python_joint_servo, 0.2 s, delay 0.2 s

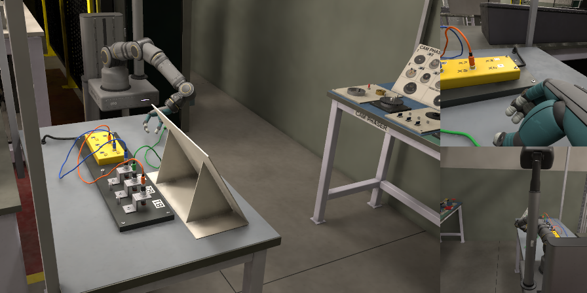R joints -14 64 7 55 124 -87 -1, 603 2 941, 50 -42 -76, -64 -77 0, 24, tips 13 21 105, 17 58 105, 3 58 105. Torso joints 587. Base. Camera 2237 -547 1702, -80 42 -43, 45 89 5
arm.servo_j([-0.252, 1.111, 0.128, 0.964, 2.172, -1.526, -0.013])
arm.gripper.move(0.024)
arm.move_thumb(0.013, 0.021, 0.105)
arm.move_index(0.017, 0.058, 0.105)
arm.move_middle(0.003, 0.058, 0.105)
torso.move(0.587)
base.move(0.000, 0.000, 0.000)

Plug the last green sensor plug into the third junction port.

arm.servo_j([-0.212, 1.004, 0.322, 1.033, 2.405, -1.702, -0.217])
arm.gripper.move(0.025)
arm.move_thumb(0.013, 0.021, 0.104)
arm.move_index(0.017, 0.059, 0.105)
